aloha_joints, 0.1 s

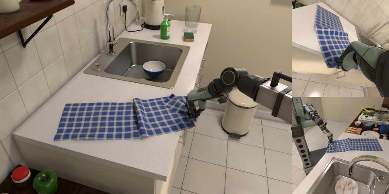R joints 82 87 42 44 19 -53 -32, 190 -568 948, 1 -1 -100, 54 -84 2, 0, tips 13 36 125, 22 48 125, 6 51 125, -13 48 122. Torso joints 669. Camera 680 -18 1564, -36 -72 -60, -89 45 0
[1.433, 1.510, 0.042, 0.044, 0.333, -0.922, -0.559, 0.00, 0.013, 0.036, 0.125, 0.022, 0.048, 0.125, 0.006, 0.051, 0.125, -0.013, 0.048, 0.122, 0.669]

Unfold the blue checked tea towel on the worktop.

[1.411, 1.447, 0.019, 0.020, 0.336, -0.855, -0.559, 0.00, 0.020, 0.075, 0.106, 0.018, 0.028, 0.115, 0.005, 0.041, 0.120, -0.013, 0.047, 0.121, 0.669]
